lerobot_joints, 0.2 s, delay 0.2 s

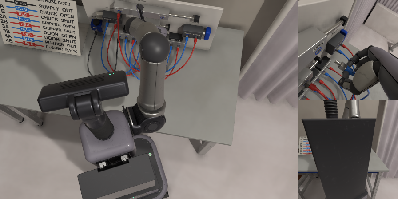R joints 158 12 -2 118 113 55 -12, 440 -320 1071, 39 -13 -91, -46 -88 -8, 3, tips 13 28 90, 15 48 92, 5 38 53, -9 36 47. Torso joints 827. Base. Camera -205 -97 2281, 29 -7 -95, -29 -96 -2
{"j1.pos": 157.9, "j2.pos": 12.5, "j3.pos": -2.2, "j4.pos": 118.5, "j5.pos": 112.9, "j6.pos": 55.2, "j7.pos": -11.7, "grip.pos": 3, "thumb_x.pos": 13.1, "thumb_y.pos": 27.8, "thumb_z.pos": 90.4, "index_x.pos": 15.3, "index_y.pos": 48.4, "index_z.pos": 91.8, "middle_x.pos": 5.2, "middle_y.pos": 37.5, "middle_z.pos": 53.0, "ring_x.pos": -8.9, "ring_y.pos": 36.0, "ring_z.pos": 47.0, "t1.pos": 826.9, "forward.pos": 0.0, "left.pos": 0.0, "turn_left.pos": 0.0}

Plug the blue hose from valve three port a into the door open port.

{"j1.pos": 154.3, "j2.pos": 17.9, "j3.pos": -1.0, "j4.pos": 108.7, "j5.pos": 118.1, "j6.pos": 60.0, "j7.pos": -21.4, "grip.pos": 0, "thumb_x.pos": 14.4, "thumb_y.pos": 34.6, "thumb_z.pos": 87.6, "index_x.pos": 16.4, "index_y.pos": 42.3, "index_z.pos": 88.6, "middle_x.pos": 5.2, "middle_y.pos": 37.1, "middle_z.pos": 53.4, "ring_x.pos": -8.9, "ring_y.pos": 35.8, "ring_z.pos": 47.5, "t1.pos": 826.9, "forward.pos": 0.0, "left.pos": 0.1, "turn_left.pos": 0.0}
